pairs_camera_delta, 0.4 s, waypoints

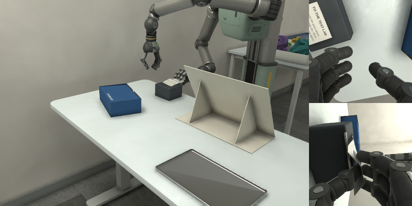R 147 -148 1713, -73 25 -64, 2 -92 -39, 0, tips 0 -6 143, 23 4 145, 0 7 147, -23 3 145. L -21 -210 1631, -2 93 38, -93 12 -33, 24, tips 0 21 145, 23 -20 147, 0 -20 147, -23 -20 147. Base. Camera 1361, 2 -92 -38

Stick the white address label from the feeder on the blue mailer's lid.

R: position x=+1 y=-9 z=-4 rotation rx=-0.1 ry=+0.0 rz=+0.0 thumb thumb_x=+0 thumb_y=+5 thumb_z=-3 index index_x=+0 index_y=-1 index_z=+0 middle middle_x=+0 middle_y=-7 middle_z=-3 ring ring_x=+0 ring_y=-1 ring_z=+0 | L: position x=+0 y=+0 z=+0 grip=-1 thumb thumb_x=+0 thumb_y=+0 thumb_z=+0 index index_x=+0 index_y=+1 index_z=+0 middle middle_x=+0 middle_y=+0 middle_z=+0 ring ring_x=+0 ring_y=-1 ring_z=+1 | base forward=+0 left=+0 turn_left=+0.0
